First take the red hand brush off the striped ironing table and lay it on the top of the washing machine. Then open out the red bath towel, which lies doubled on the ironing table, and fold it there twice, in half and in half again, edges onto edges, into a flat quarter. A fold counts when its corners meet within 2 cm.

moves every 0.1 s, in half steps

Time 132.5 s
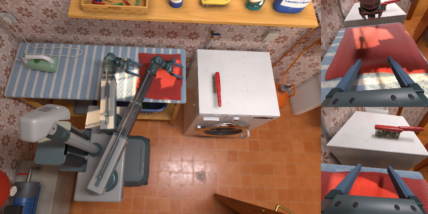C571 R550836433580561497497500400080e491797412 L472835436580559497497500400080e422797413

hold
L499496498500500500500
hold
R501498497 L499498498
R501508497e501510502 L499508498e501510502
R499524498e501526502 L501524497e501526502
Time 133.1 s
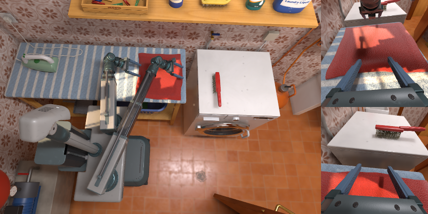C571 R551836434580561498497500400080e492798412 L471836437580560497497500400080e422798414

R499538498e501540502 L502538499e501540502
R499544498e502544504 L500544500e501544502
R499542498e501544502 L499542498e501544502
R499530498e502534504 L499530498e500534500
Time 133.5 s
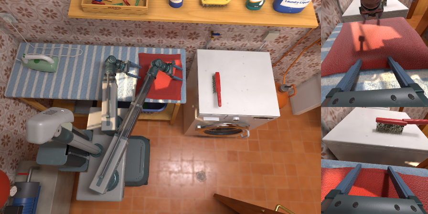C571 R550846434580560498497500400080e491807412 L471845437580559497497500400080e422807414

R499512498 L499512498
L499500498
R502500499
hold
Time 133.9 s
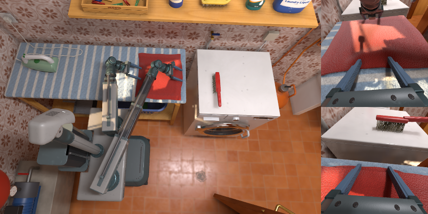C571 R550847434580560498497500400080e491809412 L471846437581559497497500400080e422809414

hold
hold
R502500499501500502500
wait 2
R502500499499500503490 L501502497499498503490
R502500499497498503490 L501502497497498503490
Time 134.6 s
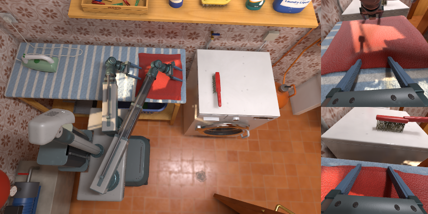C571 R550847434580560498498500400080e491809412 L471847437581559498498499400080e422809414

R502500499501500502490 L499500498501502502490
R502500499505504502500 L499500498505504502500
R502502499501502502500 L501500497501500502500
R502502499496498502490 L502500499496498502490
